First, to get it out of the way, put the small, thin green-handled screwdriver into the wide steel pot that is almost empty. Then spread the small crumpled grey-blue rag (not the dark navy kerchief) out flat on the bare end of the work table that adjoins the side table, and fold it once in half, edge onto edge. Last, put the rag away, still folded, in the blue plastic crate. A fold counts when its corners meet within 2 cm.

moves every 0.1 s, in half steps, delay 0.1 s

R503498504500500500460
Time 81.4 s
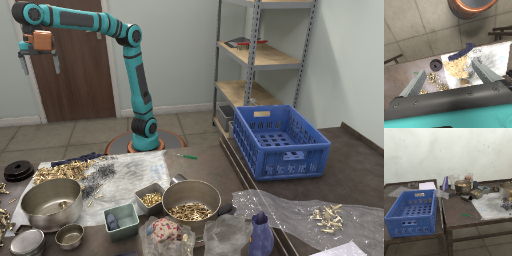C527 R346585537500600500598500520110

R519504503500496500460
R543512499500492500460
R577524499500484500460
R606536498500480500472
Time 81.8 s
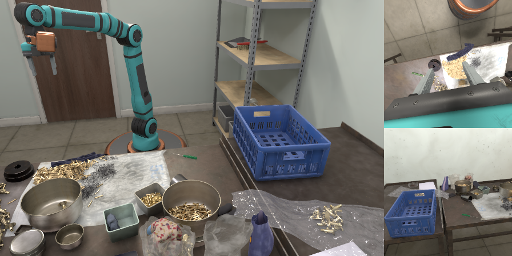C527 R349587537500600500597500523058

R627544498500476500500
R637548496498474499500
R640550495498472499500
R640552495498472499500
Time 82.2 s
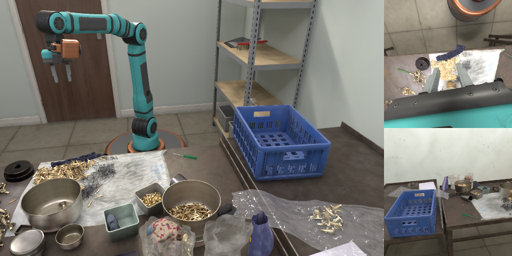C527 R372595536500600500593500538041

R641552496500472500500
R641550496499472497500
R642550494499472497500
R642550494499472497500
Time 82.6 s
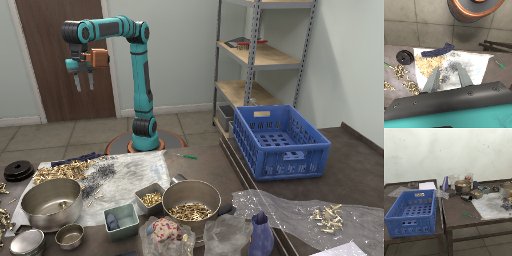C527 R394604534499600500585501552041

R641550496501472498500
R641552496501472498500
R641552496499472497500
R642552494499470497500
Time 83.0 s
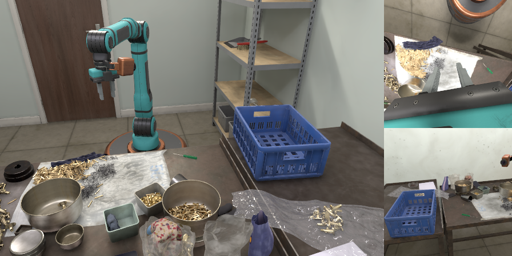C527 R414611533499600500578500563041

R642550494499470497500
R642552494499472497500
R642552494499472497500
R641552496501472498500
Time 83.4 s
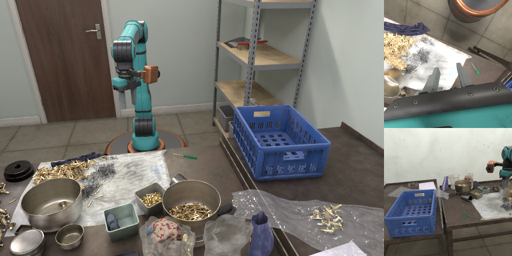C527 R437620532499600500566500575041

R641552496501472498500
R640550493501472498500
R640552493499472497500
R640552493499472497500
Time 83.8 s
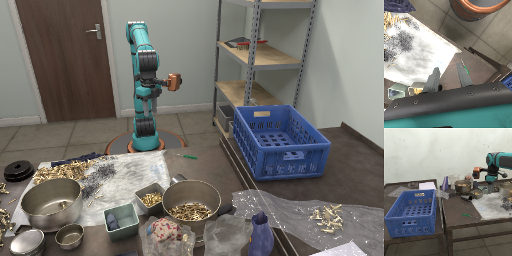C527 R460629530499600500554500584041

R640554495499472497500
R638558494501472498500
R628570496501474498500
R613590495501478498500
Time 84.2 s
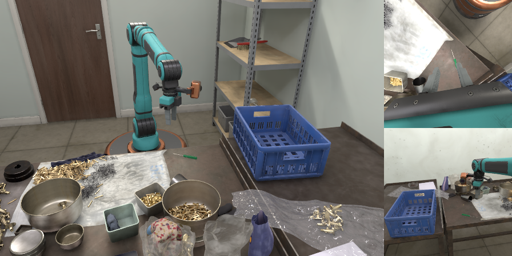C527 R482638529499600500540500592041

R587610497499484497500
R560628497
R537626499
R522616500
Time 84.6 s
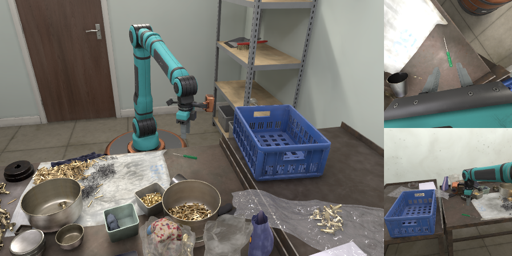C527 R497659528500600500531500595041

R513584500
R506548501
hold
R499502502500500500500
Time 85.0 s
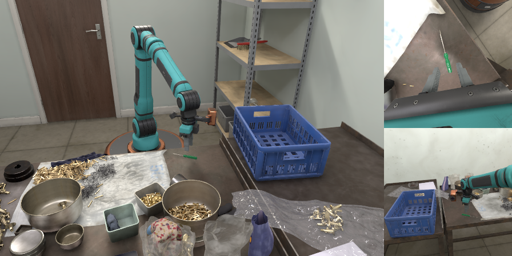C527 R499670528500600500531500595041

hold
hold
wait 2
R496496503
R496494503
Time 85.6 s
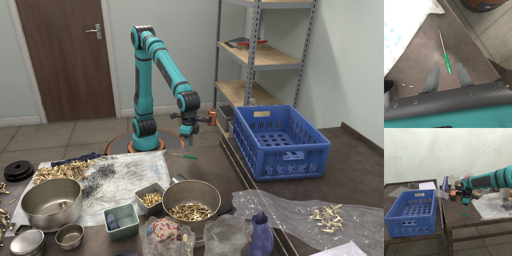C527 R499670528500600500531500595041

hold
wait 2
R497500501
R497516501
R498534499
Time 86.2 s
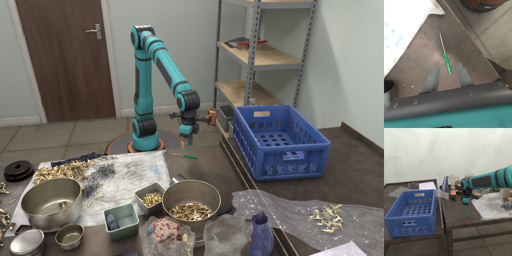C527 R498670528500600500531500595041

R498550499
R498556499
R498552499
R497544501
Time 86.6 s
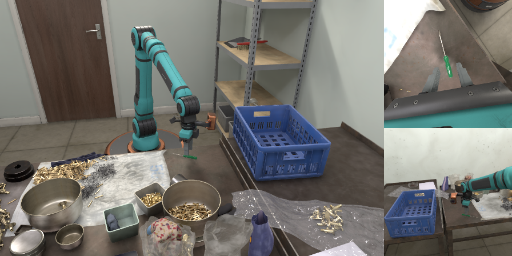C527 R498676528500600500531500595041

R497528501
hold
hold
hold
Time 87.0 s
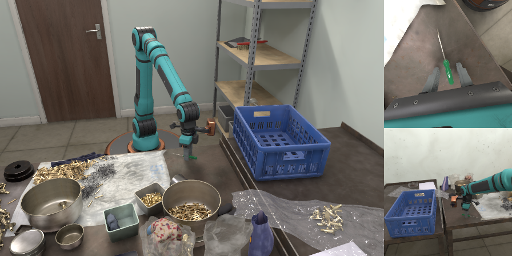C527 R498683528500600500531500595041

hold
R499496502500500500460
hold
hold
R497498501
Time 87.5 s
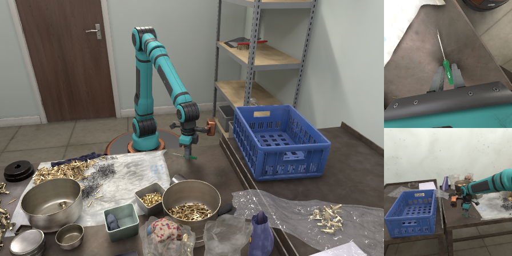C527 R498682528500600500531500595013

hold
hold
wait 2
R495470497
R488438492
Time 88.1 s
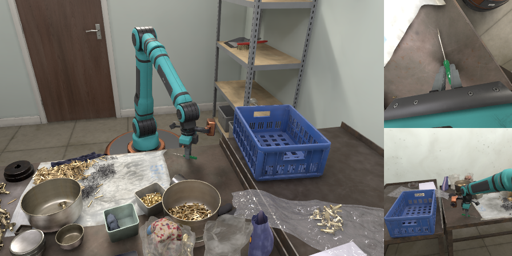C527 R498682528500600500531500595012

R483400485
R476378481
R465372471
R453374460
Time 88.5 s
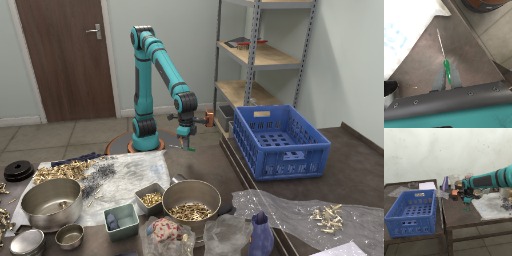C527 R495665524500600500531500595012

R433394441500506500500
R417420426500514500500
R401450413500520500500
R394472408499520502500
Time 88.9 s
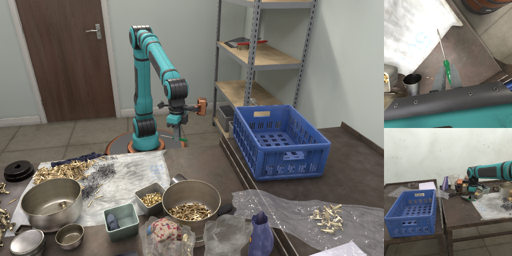C527 R483650514501600500537499593012

R389484405499520502500
R390490403499520502500
R390492403499520502500
R390492403499518502500
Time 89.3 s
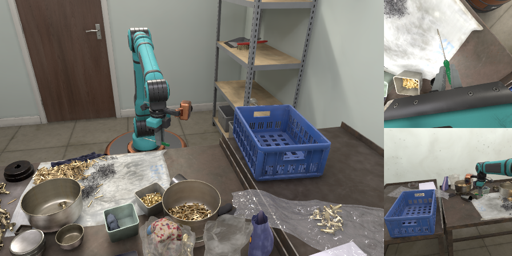C527 R467648500501600501546499589012

R390492403499518502500
R390494403499518502500
R390494403499520502500
R390494403499520502500
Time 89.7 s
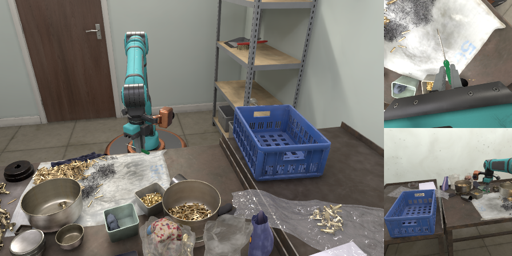C527 R447647482501600501556499583012

R390492403499520502500
R392492404497518501500
R393492402497518501500
R392492404499518502500
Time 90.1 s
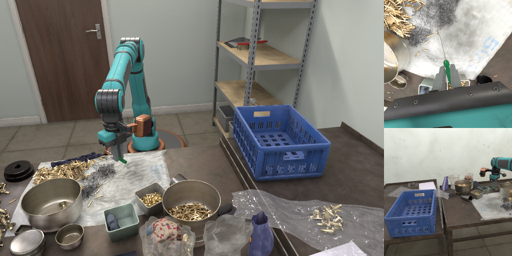C527 R429646467501600500565499576012

R392492404499520502500
R392494404499520502500
R392498404499516502500
R393504405499512502500
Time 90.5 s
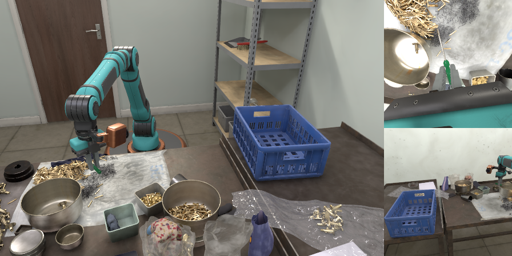C527 R414645453500600500572499570012

R395514406
R396518409
R408520417
R423518431
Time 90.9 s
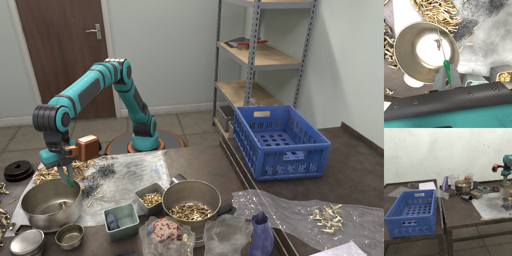C527 R396648437500600500575500567012

R450512457
hold
hold
hold
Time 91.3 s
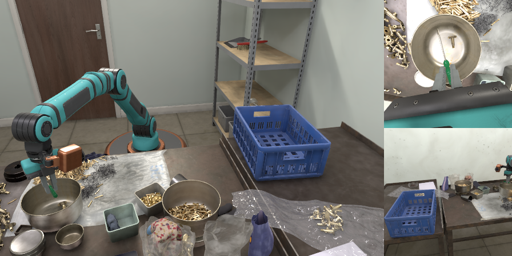C527 R388650430500600500574500567012

hold
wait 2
R504496502
R505496503
hold
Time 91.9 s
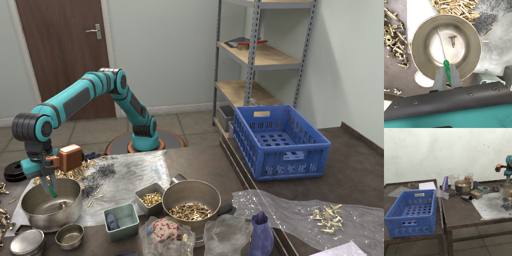C527 R388650430500600500574500567012

hold
hold
hold
R501522503
R501550503
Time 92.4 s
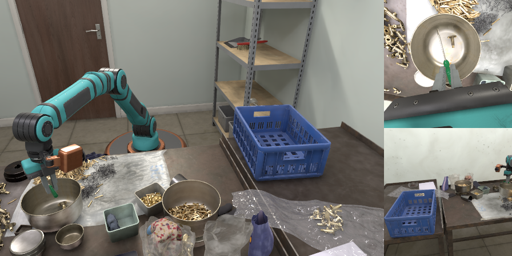C527 R388650430500600500574500567012

R501582503
R502598501
R501606503
R501604503
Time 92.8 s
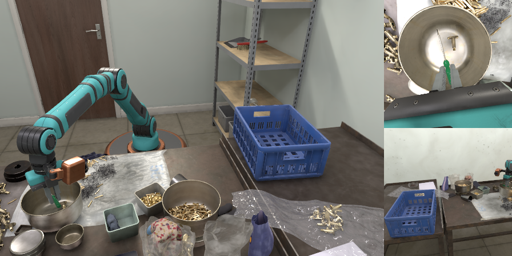C527 R388666430500600500574500567012

R501588503
R501566503
R503538504
R503516504
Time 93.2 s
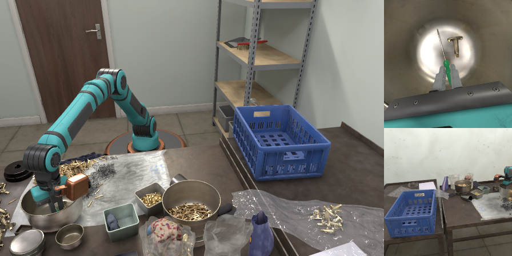C527 R388678430500600500574500567012

hold
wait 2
R502500501
R502504501
R502510501
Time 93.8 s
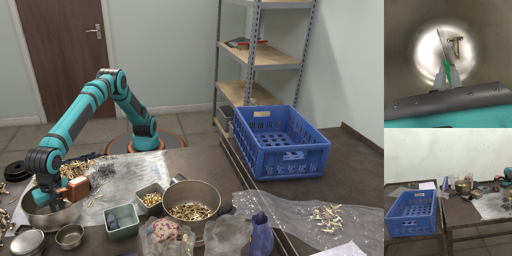C527 R388680430500600500574500567012

R501510503
R501506503
hold
R501496503
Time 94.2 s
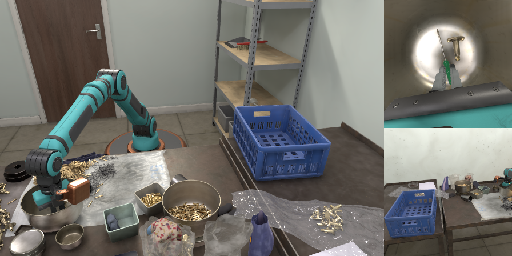C527 R388681430500600500574500567012

hold
hold
hold
hold
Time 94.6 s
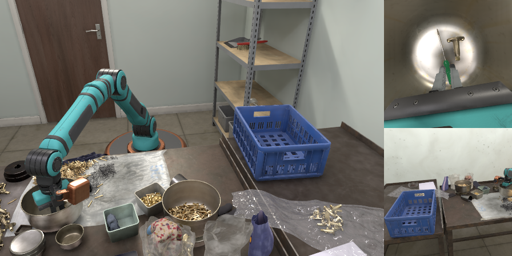C527 R388681430500600500574500567012

hold
hold
hold
R501496503500500500514
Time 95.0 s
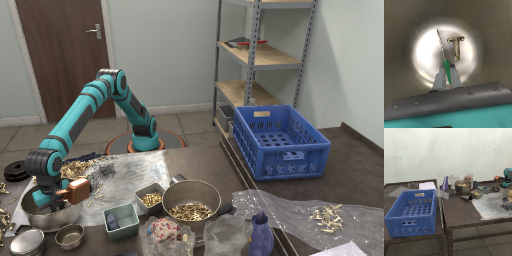C527 R388681430500600500574500567012

hold
hold
hold
hold
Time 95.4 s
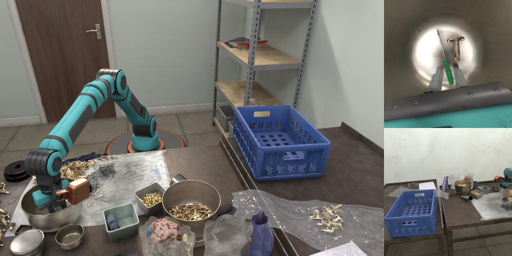C527 R388681430500600500574500567026

hold
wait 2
R502468501500500500503
R502436501
R502398501
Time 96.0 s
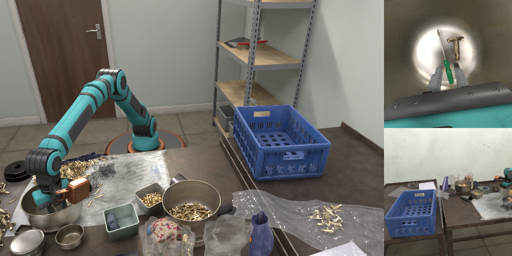C527 R388678430500600500574500567029

R501374503
R504360502
R512358499500502500500
R539372493500506500500
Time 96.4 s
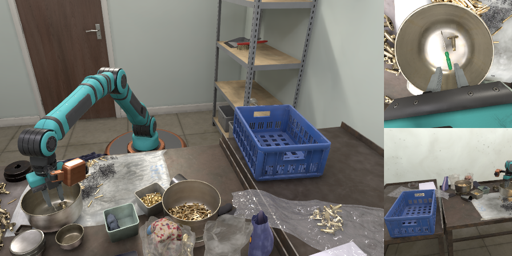C527 R389657430500600500575500567029

R572396487500512500500
R607432480500518500500
R629464476500522500500
R642486473500524500500
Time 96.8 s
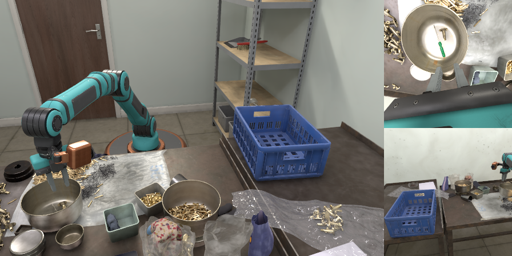C527 R403643427500600500580500560029

R644496473500524500500
R644500473500524500500
R643502474498522499500
R633518476498522499500
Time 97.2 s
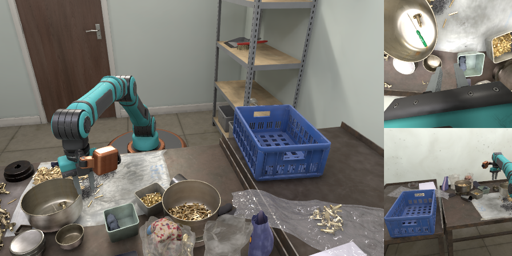C527 R423643422500600500587500550029

R618538480498518499500
R581560487500514500500
R544574493
R513558500
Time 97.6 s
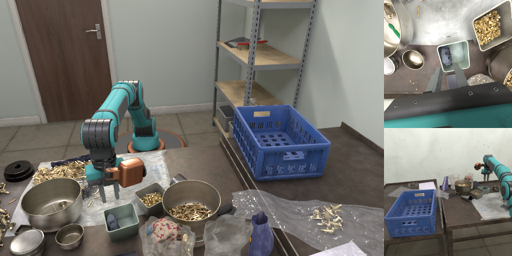C527 R440650419500600500591500541029

hold
hold
hold
hold
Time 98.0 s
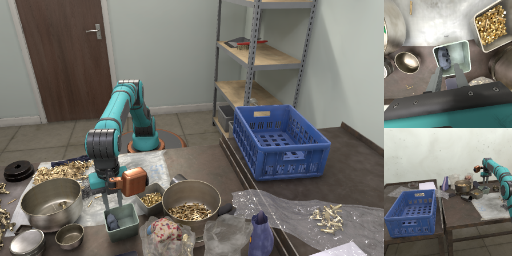C527 R441656419500600500591500541029

R501498503
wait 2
R502512501
R500534500
R501554498
R498564499
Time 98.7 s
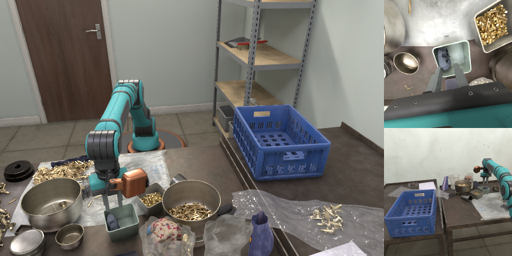C527 R441658419500600500591500541029

R500560500
R499552502
R501536503
hold
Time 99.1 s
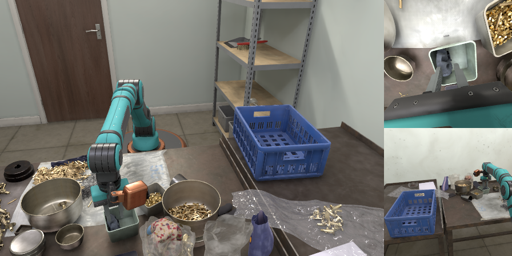C527 R441668418500600500591500541029

hold
hold
hold
hold
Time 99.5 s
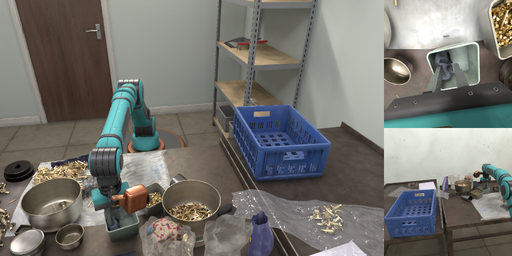C527 R441671418500600500591500541029

R502498501500502500471
hold
hold
hold
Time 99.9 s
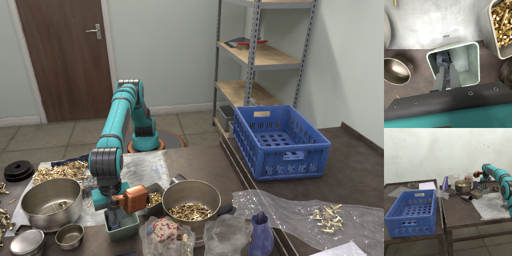C527 R441671418500600500592500540003

hold
hold
hold
R499492502
